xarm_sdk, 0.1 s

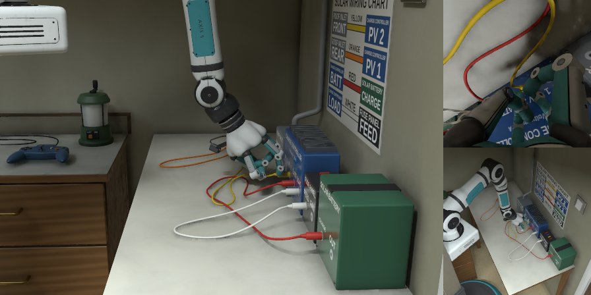R 628 -57 45, 52 -24 -82, 74 -35 57, 38, tips 0 28 100, 26 -8 108, 12 26 147, -11 22 145, -25 -8 109. Base. Camera -28 -1052 456, 45 85 -28, 89 -46 0
arm.set_servo_cartesian([627.7, -56.8, 45.1, 145.0, -0.3, 65.2])
arm.set_gripper_position(203)
arm.move_thumb(0.0, 28.1, 100.2)
arm.move_index(25.6, -8.1, 108.0)
arm.move_middle(11.8, 25.6, 147.2)
arm.move_ring(-10.9, 21.7, 145.2)
arm.move_little(-25.4, -8.5, 108.7)
base.move(0.0, 0.0, 0.0)

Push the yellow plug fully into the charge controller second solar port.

arm.set_servo_cartesian([629.4, -56.9, 45.6, 144.9, -0.3, 65.2])
arm.set_gripper_position(213)
arm.move_thumb(0.0, 28.0, 100.3)
arm.move_index(25.7, -8.1, 107.9)
arm.move_middle(15.1, 20.9, 149.3)
arm.move_ring(-17.4, 22.9, 148.4)
arm.move_little(-24.7, -8.2, 108.7)
